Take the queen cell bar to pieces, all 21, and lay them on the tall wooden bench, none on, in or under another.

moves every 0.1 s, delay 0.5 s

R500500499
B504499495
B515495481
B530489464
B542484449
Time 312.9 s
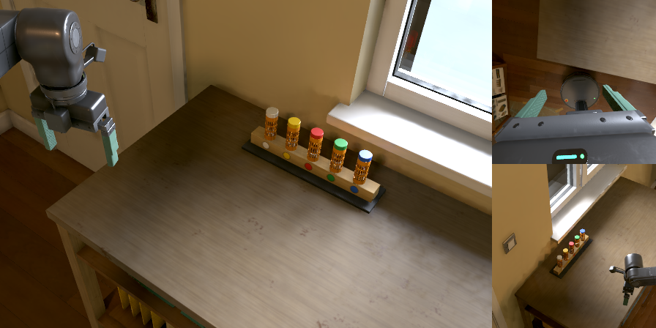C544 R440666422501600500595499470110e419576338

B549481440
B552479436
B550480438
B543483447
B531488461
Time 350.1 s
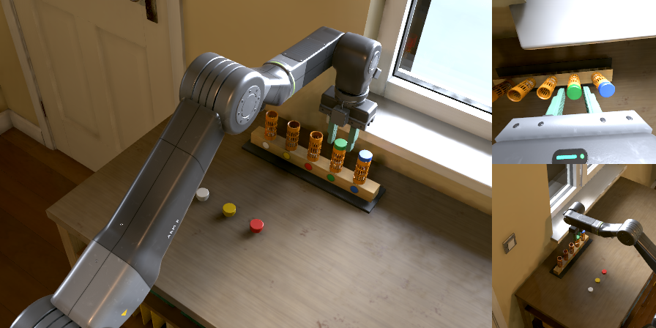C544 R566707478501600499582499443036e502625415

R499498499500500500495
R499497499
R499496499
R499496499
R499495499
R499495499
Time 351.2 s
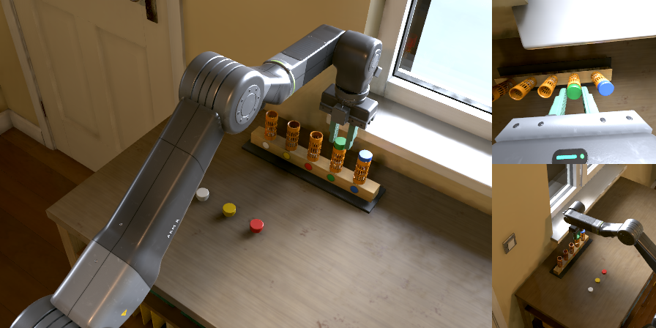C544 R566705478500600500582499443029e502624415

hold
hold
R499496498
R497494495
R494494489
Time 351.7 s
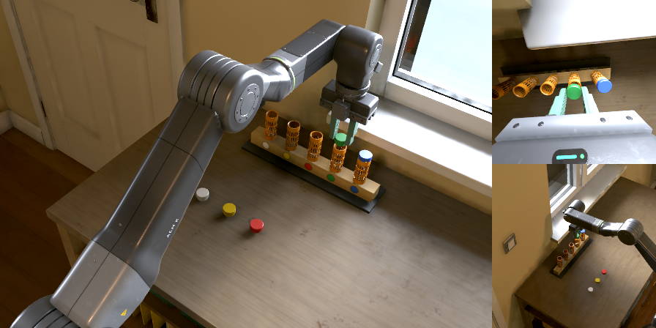C544 R566703478500600499582499443029e501623415

R490496483
R485497476
R480501470
R478506466
R478512464
R479516465
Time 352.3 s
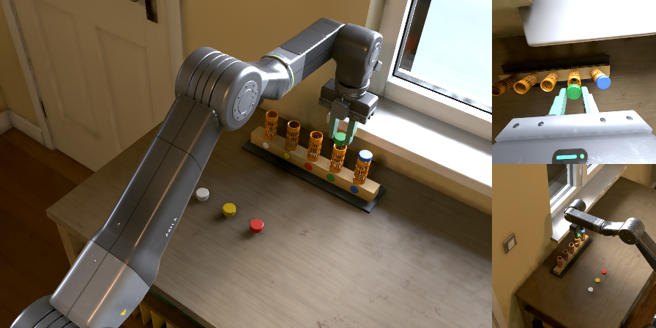C544 R565701476500600499582499443029e500620413

R480519466
R480520467
R480520467
R479519466
R479520466
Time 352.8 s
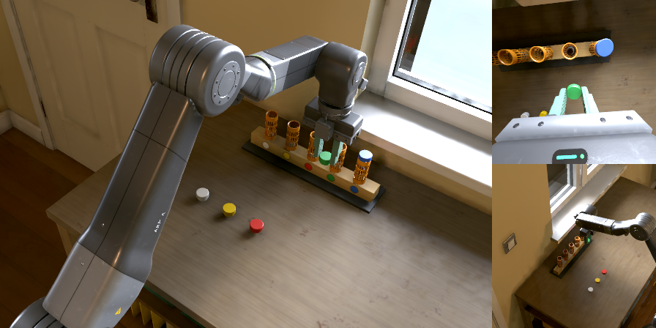C544 R554704461501600500582499443029e494605403

R481519468
R484517472
R486518477
R489520483
R493521489
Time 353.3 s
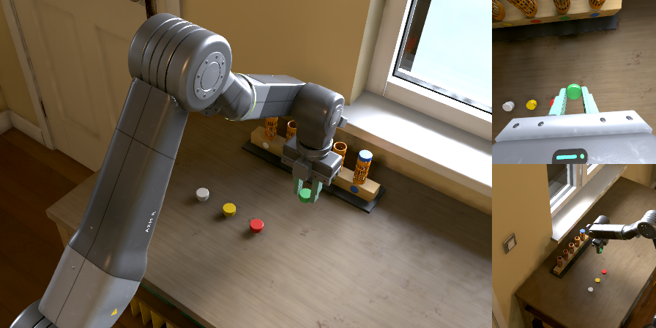C544 R543715443501600500582499443029e489598395

R497519494
R499514497
R499510499
R499506499
hold
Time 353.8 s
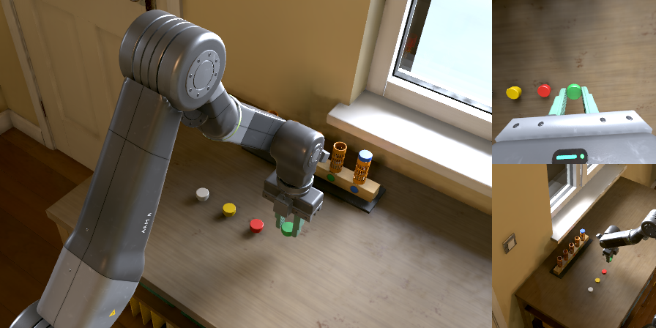C544 R535725430501600500582499443029e488596393

R499500499
hold
hold
hold
hold
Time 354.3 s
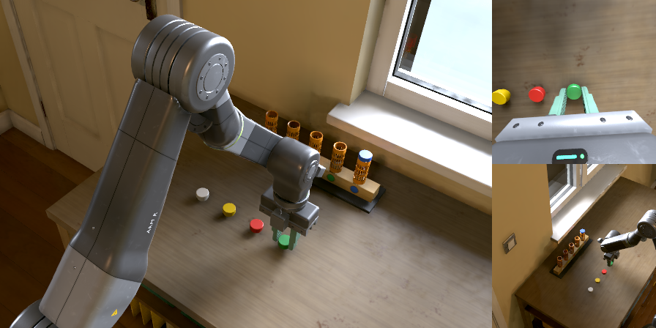C544 R534733428500600499582499443029e491599396

R500500500500500500517
hold
hold
R499500499
hold
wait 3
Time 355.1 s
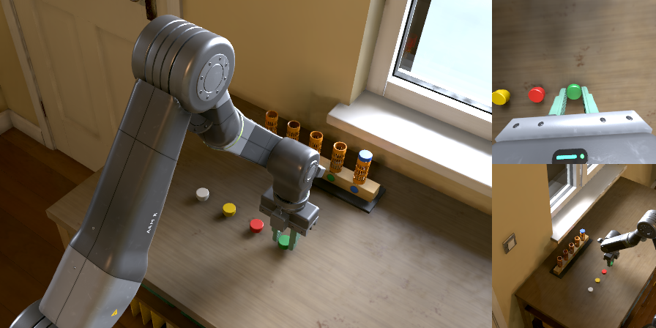C544 R534733428500600499582499443029e491599396

R499495499
R499491500
R501485501
R503481503
R507480506
R512481511
R518481516
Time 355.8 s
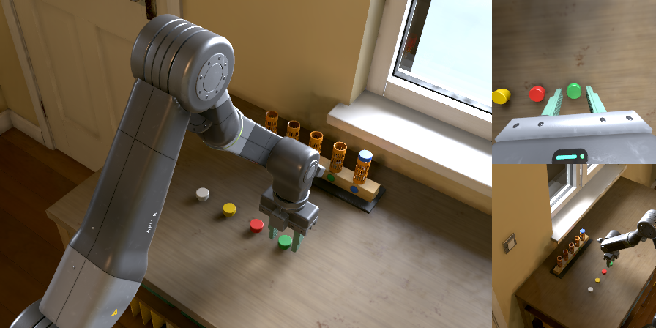C544 R534732428500600499582499443046e490599396

R523480521
R526479524
R527478525
R528478524
R528478524
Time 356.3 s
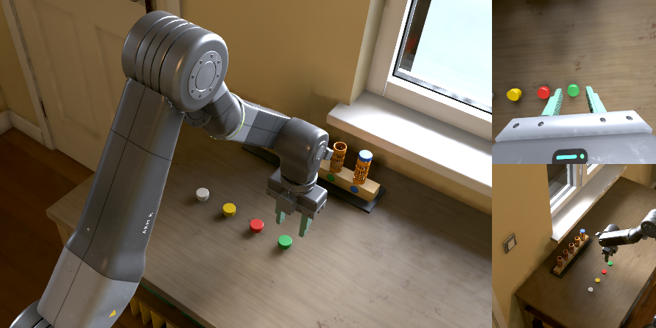C544 R538722432500600500582499443046e489596393

R527479523
R527479523
R528481524
R529484525
R526489525
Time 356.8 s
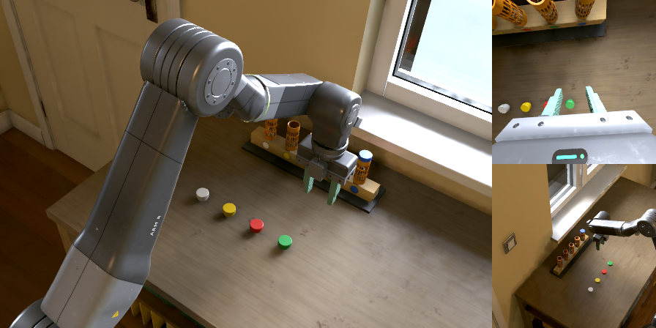C544 R553711445500600499582499443046e493600396

R522494523
R518498521
R515500518
R512504514
R508508510
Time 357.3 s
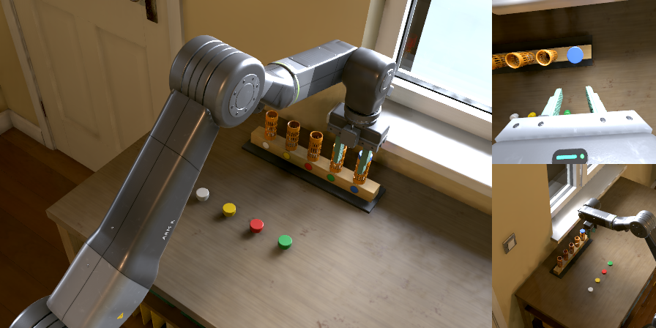C544 R569701458500600499582499443046e501610402

R504511505
R500511502
R499509500
R499506500
hold
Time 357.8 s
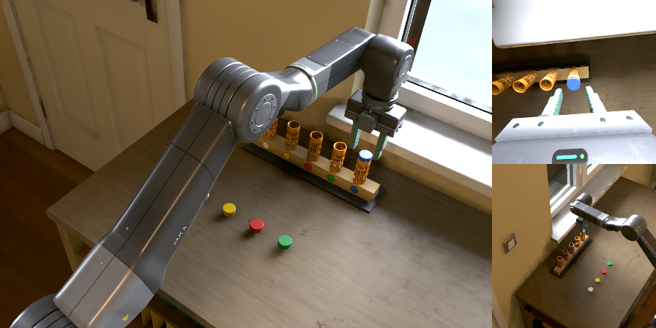C544 R578702468500600499582499443046e508623410

R499500499
hold
hold
R499499499500500500495
hold
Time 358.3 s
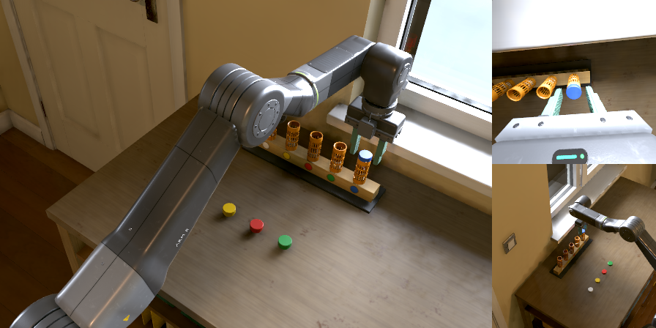C544 R579707469500600499582499443046e509627412

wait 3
R499499500500500499495
hold
R499499499500500500495
hold
R499500499500500500495
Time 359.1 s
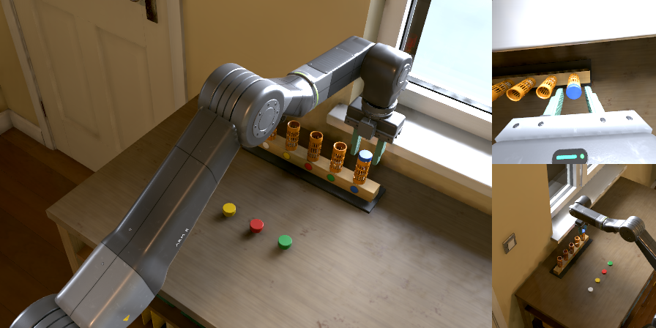C544 R579707469500600499582499443041e509627411

hold
hold
hold
R500499500500500500495
hold
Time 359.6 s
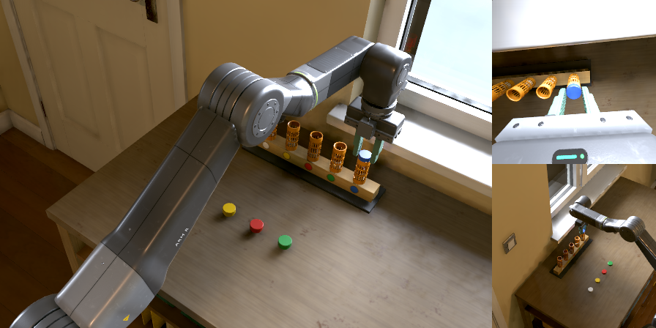C544 R579707469501600499582499443031e509627411

R499499499
hold
hold
hold
R500498500
R500496500
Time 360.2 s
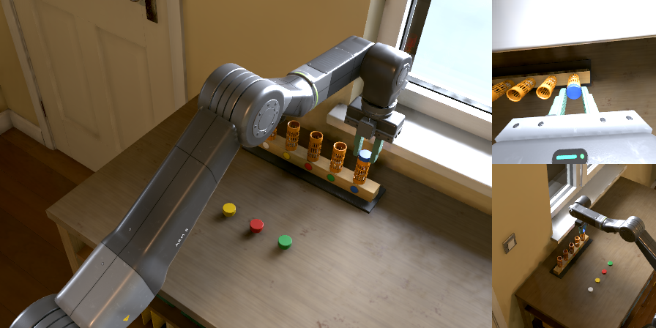C544 R579707469501600499582499443029e509627412

R499496500
R499495499
R499494499
R499493499
R498494499
R498494500
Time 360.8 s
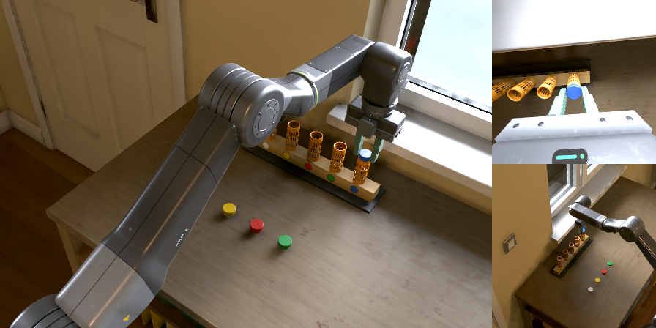C544 R579706469501600499582499443029e509627412

R499495500
hold
hold
R499499499
hold
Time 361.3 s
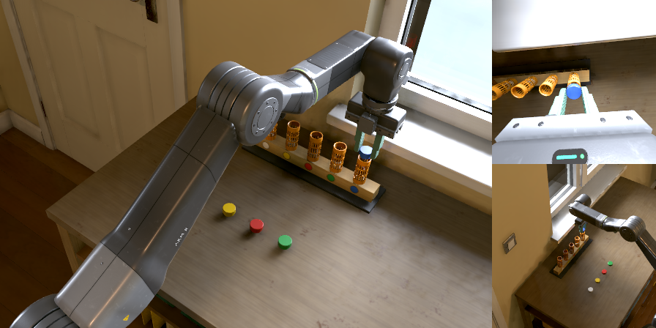C544 R578703469501600499582499443029e509626411

R499498499
R499496498
R498494496
R494494490
R490495484
R486498476
R484502470
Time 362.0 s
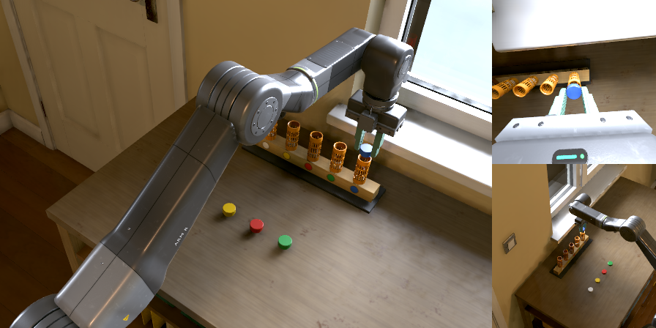C544 R578702469501600499582499443029e508626411

R482507464
R481511462
R479515463
R479518464
R480519464
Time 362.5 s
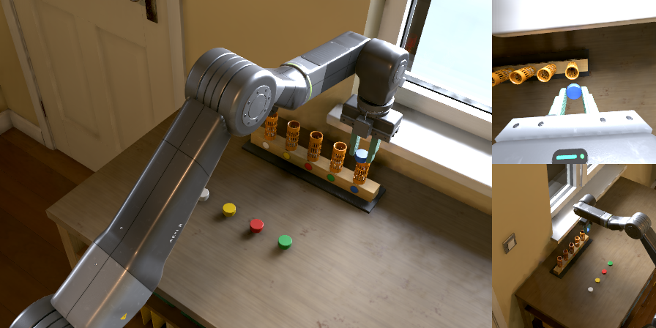C544 R574701461501600499582499443029e505617406

R481520464
R481519465
R481518466
R482518468
R485518471
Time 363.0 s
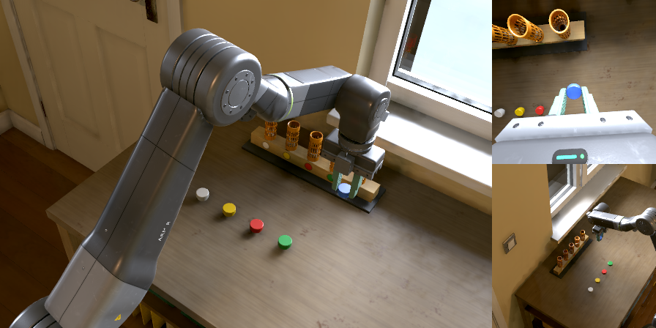C544 R563709442501600499582499443029e499603396

R488519476
R490521482
R493521489
R496518494
R498514498
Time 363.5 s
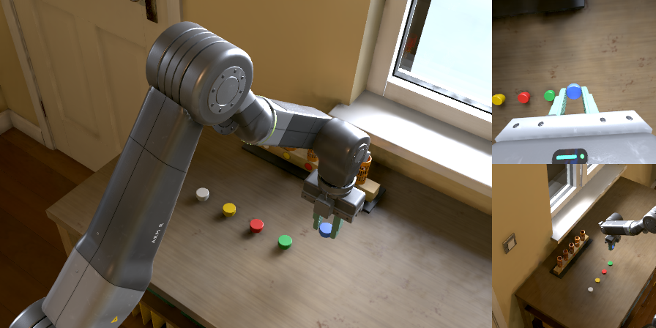C544 R553720424501600499582499443029e496597389

R499510499
R499506499
R499503499
hold
hold
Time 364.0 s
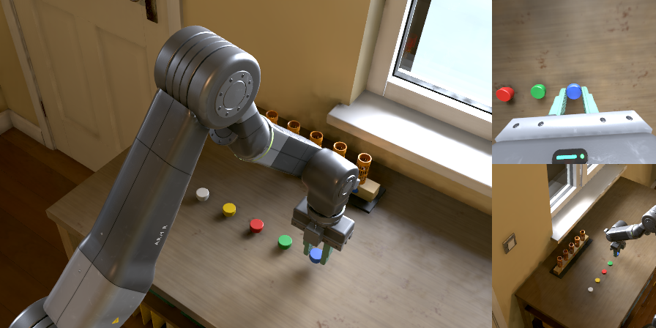C544 R550730417501600499582499443029e498599389

hold
R499499500501500500517
hold
hold
hold
hold
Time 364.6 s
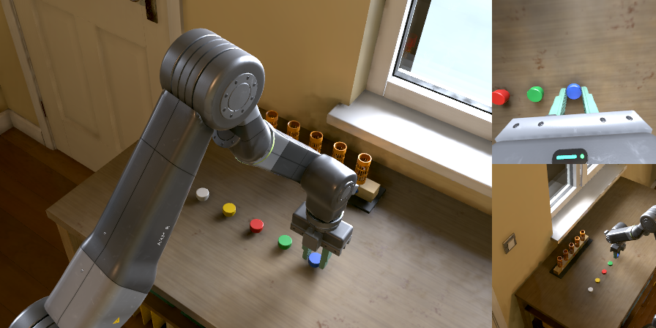C544 R550733417501600499582499443029e500601391

hold
hold
hold
R500496500
R500492500
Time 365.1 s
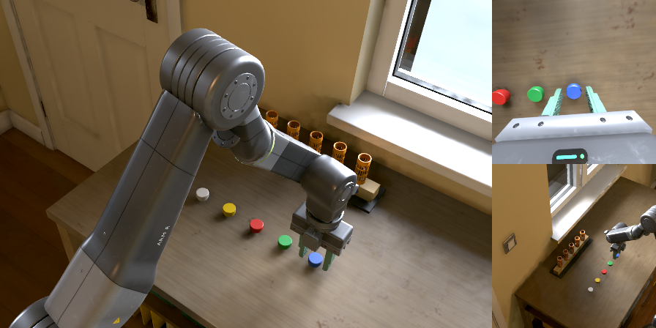C544 R550733417501600500582499443046e500600390

R500485501
R501481503
R504480509
R507482516
R511482525
R514481530
R516480533
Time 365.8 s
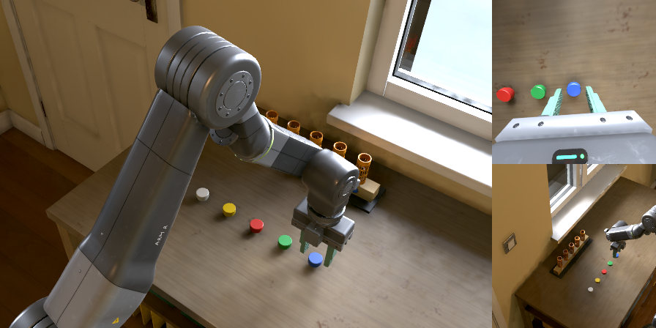C544 R550728418501600500582499443046e499599389

R517480534
R517480534
R518480535
R518481536
R519482536
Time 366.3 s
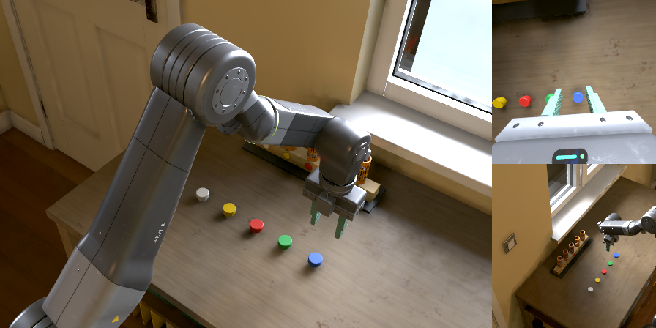C544 R556718430501600500582499443046e497599390

R518483534
R517486532
R516491529
R515495525
R512500521
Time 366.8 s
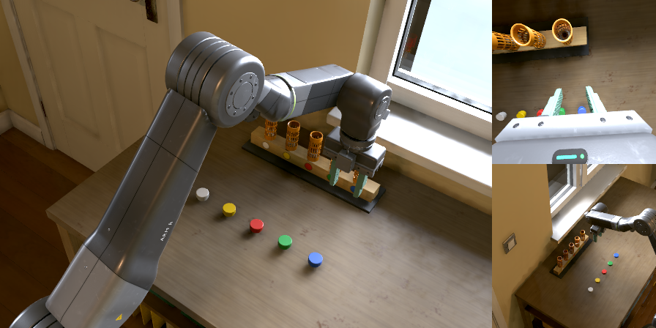C544 R566708449501600500582499443046e500606398

R509504517
R506510511
R504514506
R502515502
R500515499
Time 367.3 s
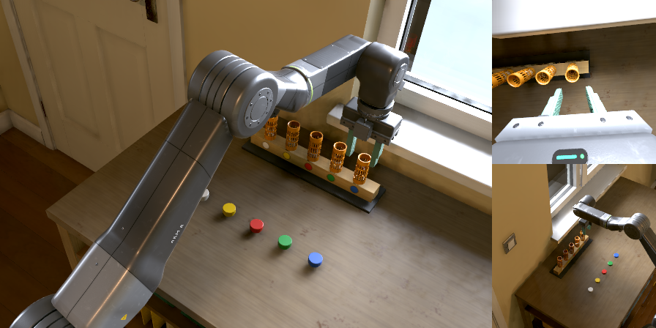C544 R576703465501600500582499443046e506619407

R499511498
R499506499
R499502500
hold
hold
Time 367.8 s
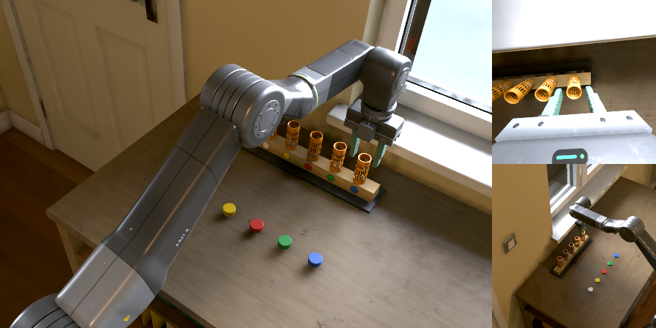C544 R579710469501600500582499443046e509627412

hold
R499499499500500500495
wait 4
R500499499500500500495
hold
R499500499500500500495
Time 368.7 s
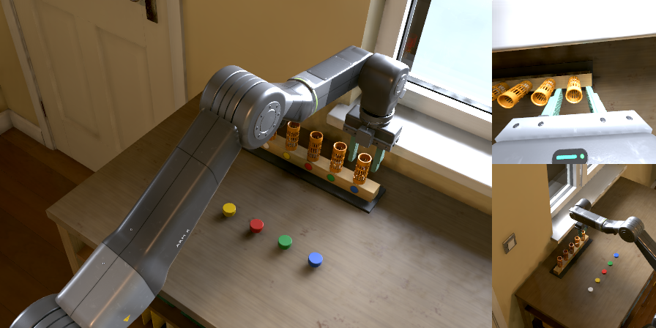C544 R579712469501600500582499443046e510628412

hold
R499499500500500500495
hold
hold
hold
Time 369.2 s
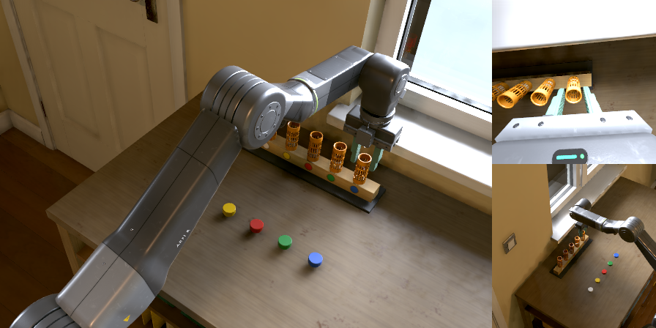C544 R579712469501600500582499443036e510629412

R499500499500500500495
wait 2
R499499499
R499497499
R499496499
R500495500
R500495500
R499495500
R499495499
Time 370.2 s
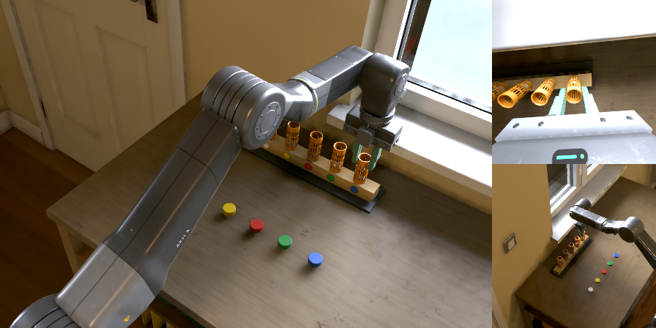C544 R579712469500600500582500443029e510629412

R499494499
R499495499
R499496500
R499497500
hold
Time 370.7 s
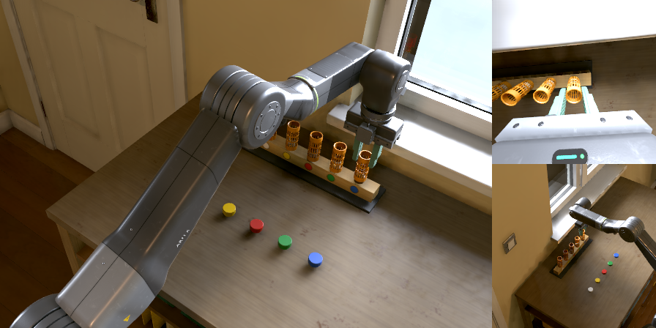C544 R579710469500600500582500443029e510628412

hold
R499496499
R500491499
R499485499
R498481499
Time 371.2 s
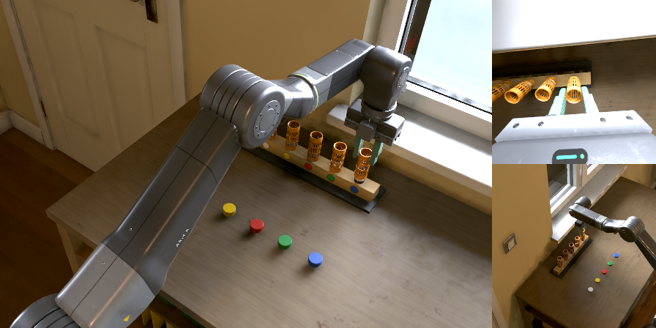C544 R579709469500600500582500443029e509628412

R497481498
R496484495
R494490490
R491494484
R486498476
R482499470
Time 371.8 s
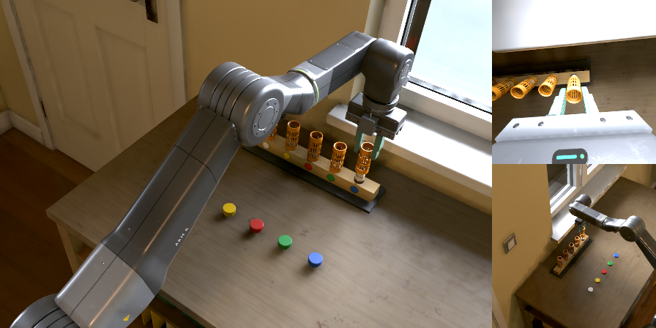C544 R579703469500600500582500443029e509626411

R480502465
R479505464
R478506463
R478506464
R478507463
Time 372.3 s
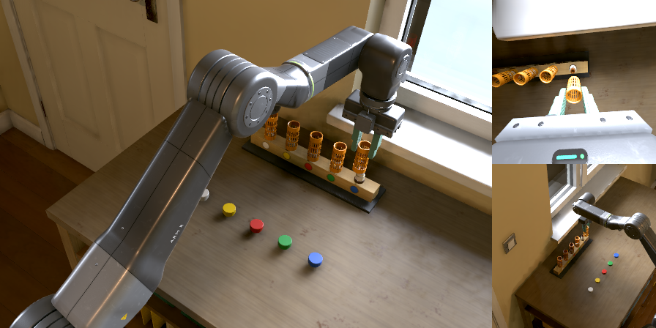C544 R575699463500600500582500443029e505616406

R478509463
R479509463
R480510463
R479510462
R479511462
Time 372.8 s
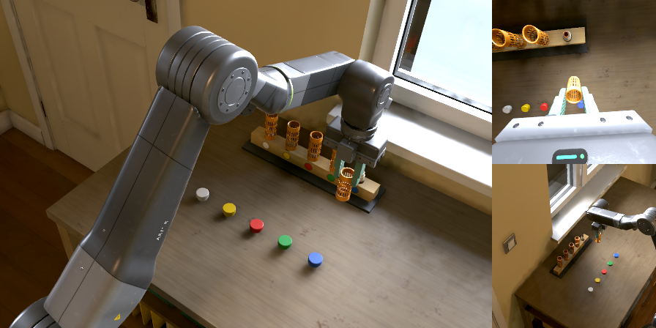C544 R563701444501600500582500443029e497601394

R479510463
R479509465
R481508468
R484509472
R486511477
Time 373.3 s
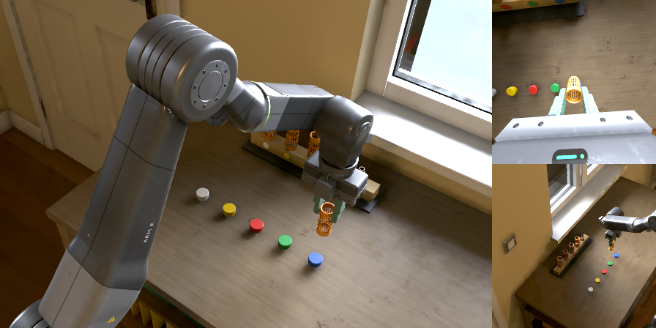C544 R552707424500600500582500443029e491592384

R488514482
R492516488
R496516493
R498513497
R499510499
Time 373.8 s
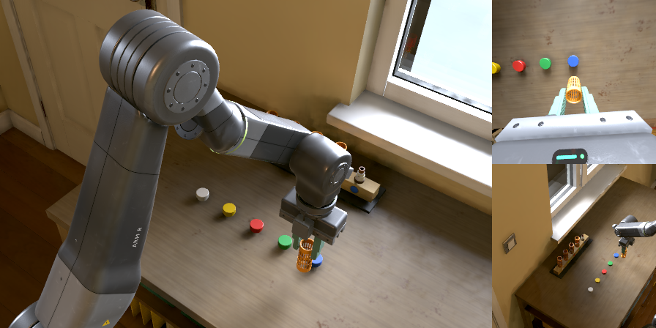C544 R542713407500600500582500443029e486586376

R499506499
hold
R499500500
hold
hold
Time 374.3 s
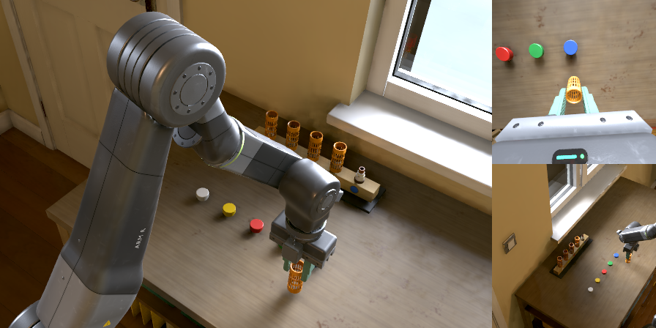C544 R538721401500600500582500443029e488588377

hold
R500499499500500499517
hold
hold
hold
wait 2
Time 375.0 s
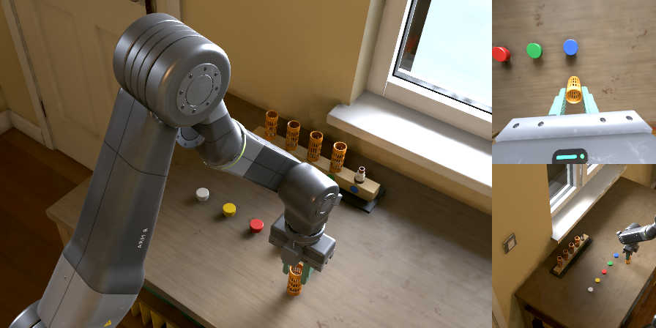C544 R538723401500600500582499443029e489589378

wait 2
R499496500
R499492500
R499484500
R499478500
R500478503
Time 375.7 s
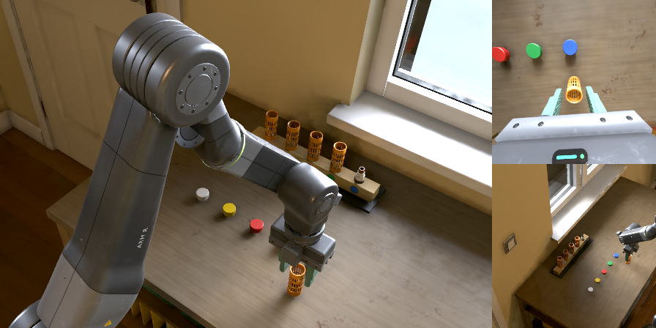C544 R538722401501600500582499443046e489588378

R501482508
R503488514
R505492520
R508494528
R510494535
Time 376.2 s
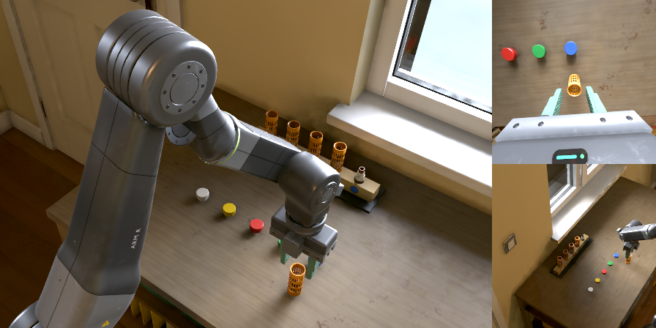C544 R538715401501600500582499443046e486586375

R510494538
R511494539
R511494540
R512495541
R512496541
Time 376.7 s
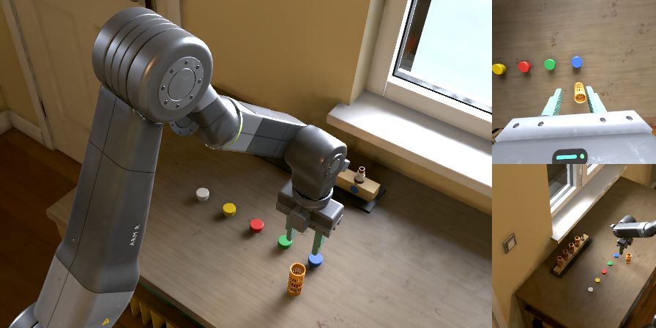C544 R542710412501600499582499443046e485586376

R512496541
R512495541
R512494541
R512494541
R512494541
